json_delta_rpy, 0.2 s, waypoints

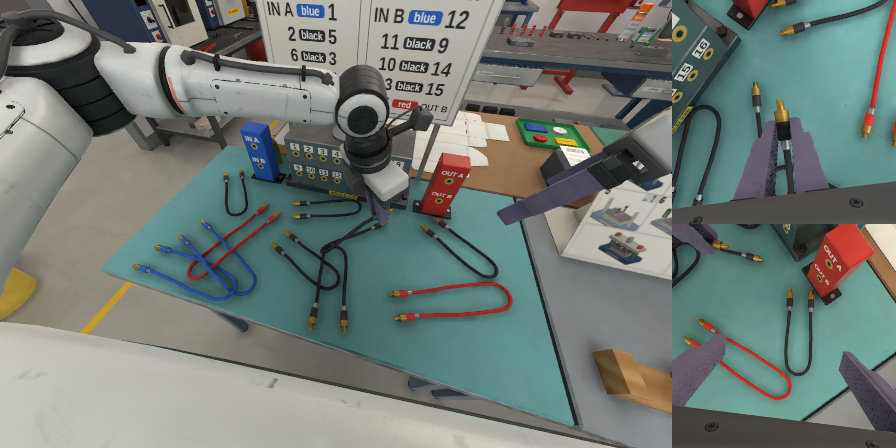R 446 -253 1106, 26 23 -94, 67 -75 0, 128. L 473 -25 988, 19 -22 -96, -78 -62 -1, 15. Base. Head 10 52. Camera 144 13 1358, 61 11 -79, 17 -98 0

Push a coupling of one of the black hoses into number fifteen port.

{"right": {"position": {"x": 0.0, "y": 0.1, "z": 0.1}}, "left": {"rotation": {"roll": 0.0, "pitch": 0.1, "yaw": -0.1}, "grip": 0.00}, "base": {"forward": -0.1, "left": 0.0, "turn_left": 0.0}, "head": {"pan": 0.0, "tilt": -0.1}}
